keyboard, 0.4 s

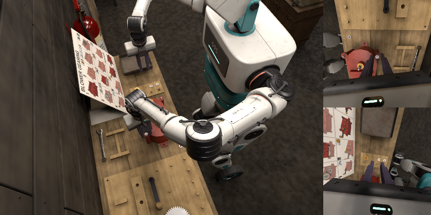R -146 856 765, 0 100 0, 95 0 30, 24. L -133 908 437, 0 100 0, -90 0 -44, 26. Base. Camera 1824, -6 85 53, 100 7 0

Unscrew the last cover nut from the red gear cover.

L> e7
